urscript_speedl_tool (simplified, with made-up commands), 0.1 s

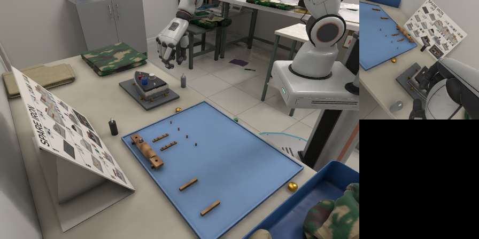R -27 446 953, -2 100 0, -63 -1 -77, 15, tips 24 41 154, 24 92 156, 9 62 105, -14 57 93, -31 57 83. Base. Camera 551, -1 61 79, 100 2 0

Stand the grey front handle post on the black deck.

speedl(in_tool([0.045, -0.051, 0.086, 0.01, -0.02, -0.18]), a=5)
rq_move(227)
set_thumb([0.000, 0.000, 0.000])
set_index([0.000, 0.000, 0.000])
set_middle([0.000, 0.000, 0.000])
set_ring([0.000, 0.000, 0.000])
set_little([0.000, 0.000, 0.000])
set_base([0.000, 0.000, 0.00])
